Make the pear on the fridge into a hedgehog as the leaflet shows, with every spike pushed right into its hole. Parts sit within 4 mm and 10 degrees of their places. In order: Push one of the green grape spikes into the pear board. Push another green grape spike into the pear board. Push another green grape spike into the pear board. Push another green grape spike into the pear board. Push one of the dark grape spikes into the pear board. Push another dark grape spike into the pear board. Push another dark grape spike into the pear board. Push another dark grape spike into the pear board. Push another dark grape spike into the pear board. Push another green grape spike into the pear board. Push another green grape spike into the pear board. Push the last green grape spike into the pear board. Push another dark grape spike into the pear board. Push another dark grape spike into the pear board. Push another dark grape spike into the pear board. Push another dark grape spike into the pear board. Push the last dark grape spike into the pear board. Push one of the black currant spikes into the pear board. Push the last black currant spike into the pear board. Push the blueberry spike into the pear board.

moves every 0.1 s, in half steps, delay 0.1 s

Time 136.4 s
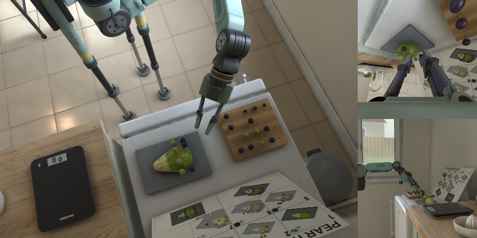C570 R510686312471570435592502461025e513649441

R568504507530486497500
R562514507530486495500
R554522509528486495500
R538530506522488495500
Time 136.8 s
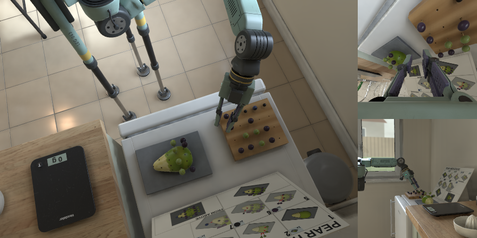C570 R524687314478584450595508471025e513637432

R524538503518490495500
R512538501510494496500
R504530500
R500524502
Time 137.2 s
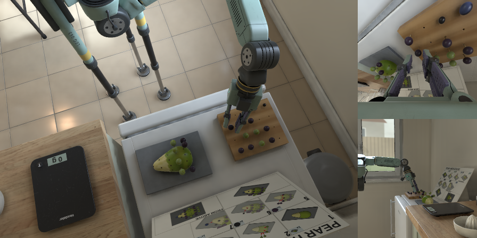C570 R530694315483590460597509479025e514634426

R498516500
hold
hold
hold
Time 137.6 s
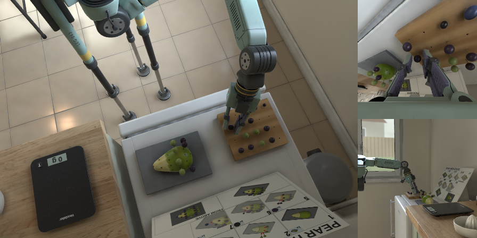C570 R530698315484590460597508479025e515635426

hold
hold
R500500500502500500487
hold
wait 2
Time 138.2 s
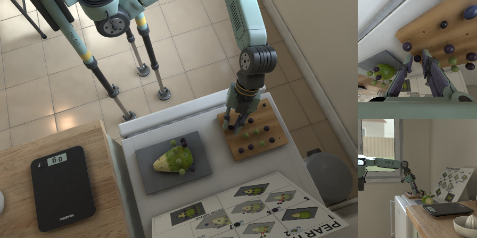C570 R530698315484590461597509479020e515634425

hold
hold
hold
hold
R500492502
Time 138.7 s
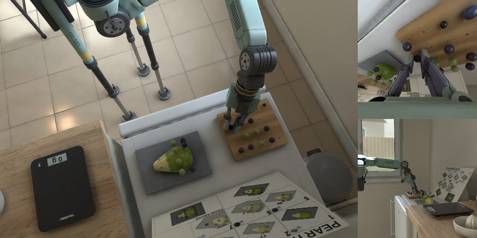C570 R530698315484590461597509479016e515634425

R500482502
R500466500e498496502
R500454498498500502500
R490446490496506510500
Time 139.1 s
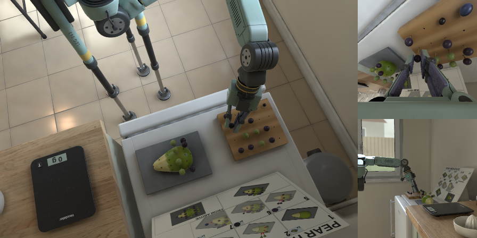C570 R530692315484590460597509479016e514634426

R475440477493510516500
R456448462491514522500
R438460453489516524500
R428474451487516525500
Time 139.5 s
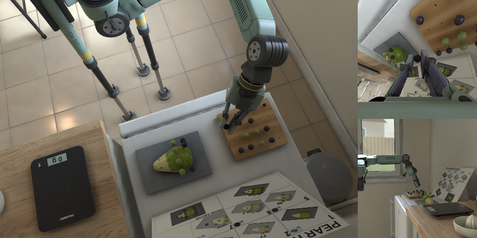C570 R523681309469585457594519471016e515634423

R426486452487516523500
R432498455487514523500
R440508457489512522500
R452516466489512520500
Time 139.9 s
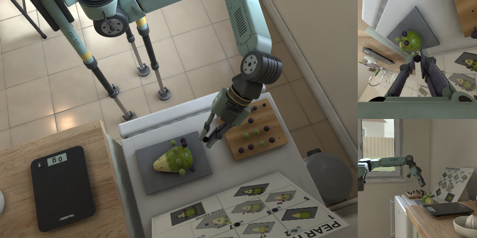C570 R508679299450574455585532458016e519641416

R461522476491510516500
R473526487493506512500
R482526493496504508500
R488520497
